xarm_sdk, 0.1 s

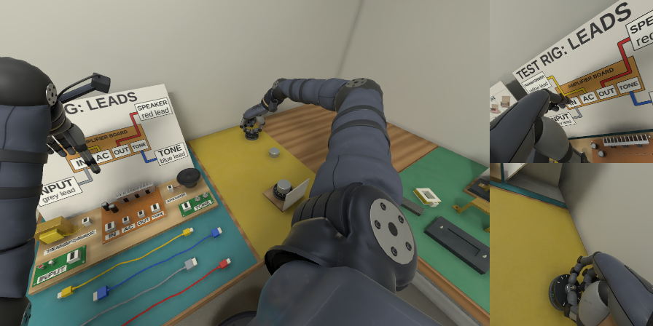R 505 -625 21, -1 0 -100, 90 43 0, 3, tips 14 34 107, 22 60 109, 6 44 71, -10 41 64, -21 40 58. L 604 -87 190, 0 0 -100, -100 0 0, 96, tips 15 12 123, 21 -106 124, 4 -106 125, -13 -107 122, -28 -104 102. Camera 101 -65 480, 45 -57 -68, -78 -62 0
right.set_servo_cartesian([505.0, -624.9, 20.9, -179.8, -0.2, 115.4])
right.set_gripper_position(27)
right.move_thumb(13.9, 34.0, 106.7)
right.move_index(21.9, 59.6, 108.8)
right.move_middle(6.4, 44.4, 71.3)
right.move_ring(-9.6, 40.7, 64.3)
right.move_little(-21.1, 40.1, 58.0)
left.set_servo_cartesian([603.9, -87.4, 189.6, 180.0, 0.0, -90.0])
left.set_gripper_position(850)
left.move_thumb(15.0, 12.0, 123.1)
left.move_index(21.1, -105.6, 124.2)
left.move_middle(4.0, -106.2, 125.3)
left.move_ring(-12.6, -106.9, 121.5)
left.move_little(-28.2, -104.4, 102.2)

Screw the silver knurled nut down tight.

right.set_servo_cartesian([505.4, -624.5, 19.9, -179.8, -0.2, 115.4])
right.set_gripper_position(3)
right.move_thumb(19.2, 38.0, 104.2)
right.move_index(20.0, 54.5, 105.7)
right.move_middle(6.4, 44.4, 70.6)
right.move_little(-20.8, 40.1, 57.2)
left.set_servo_cartesian([604.1, -87.4, 189.4, 180.0, 0.0, -90.0])
